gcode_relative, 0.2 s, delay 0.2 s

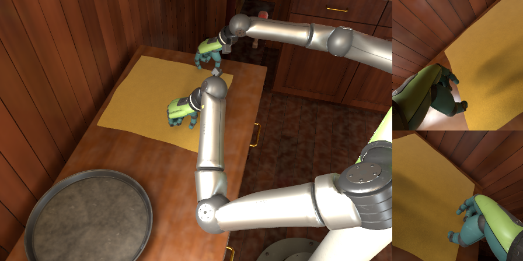R 732 -55 75, 0 0 -100, 90 44 0, 28, tips 15 17 124, 15 77 125, 6 44 74, -10 40 66, -22 39 60. L 606 200 73, -1 1 -100, -90 -44 0, 29, tips 15 -17 124, 15 -77 125, 6 -44 75, -10 -40 66, -21 -39 60. Camera 66 687 927, 44 -45 -78, -72 -70 0

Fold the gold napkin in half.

T1 G91 G1 X0.5 Y-0.6 Z-0.3
T2 G91 G1 X0.8 Y-0.6 Z-1.4 A-0.4 B0.1 C0.5 S28.4
